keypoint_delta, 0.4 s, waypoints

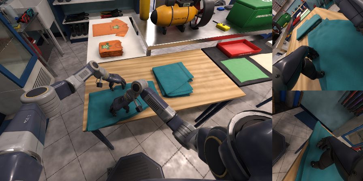R -98 626 299, -2 100 0, -97 -2 -24, 57, tips 15 11 125, 21 83 125, 4 83 125, -13 84 122, -27 86 109. L -135 627 488, 2 100 1, -97 2 -24, 57, tips 15 -10 124, 21 -83 125, 4 -83 125, -12 -84 121, -26 -82 111. Base. Camera 1445, -1 80 60, 100 1 0

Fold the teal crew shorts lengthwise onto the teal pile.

R501504501494501499503501501t500506499i500496500m500498500r500493500l500494500 L499507500506500500495499497t499492500i500503500m500501500r500506501l499501498 B500500500
